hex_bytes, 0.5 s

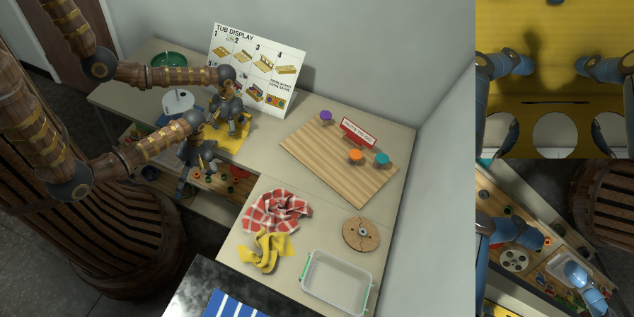R -130 1097 684, -2 100 -4, -90 0 44, 39, tips 0 -29 163, 146 0 157, 0 29 162, -146 0 157. L -17 1077 908, 2 100 5, -95 4 -31, 72, tips 0 46 178, 46 0 178, 0 -46 179, -46 0 179. Base. Camera 1099, 2 83 56, 100 -3 0

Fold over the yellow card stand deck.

8408046C3800800800CC380080080080080080080080080081480B8038017FC804800800800A18800800800800800800800800800800800800800800800
